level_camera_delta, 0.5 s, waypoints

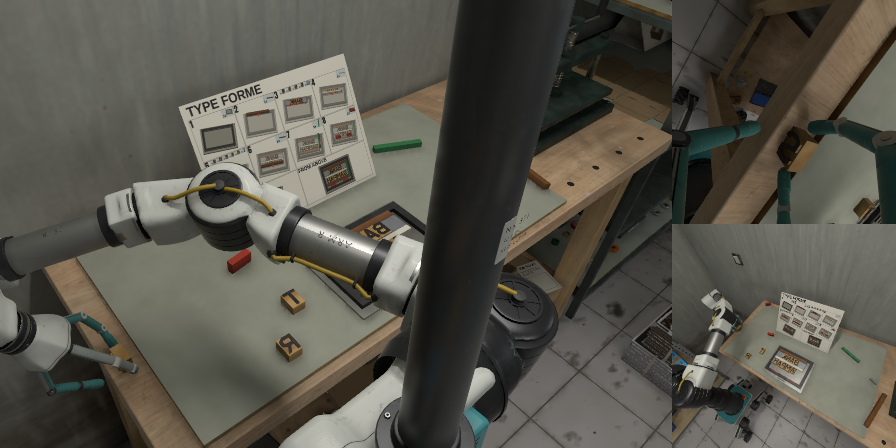R -334 843 551, 36 87 35, 62 -50 60, 61, tips 0 -37 200, 32 19 199, -32 19 200. Base. Camera 854, 4 67 74, 100 -5 0

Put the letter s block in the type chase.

R500500500500500500481t500511500i491494501m510495500 B500500500
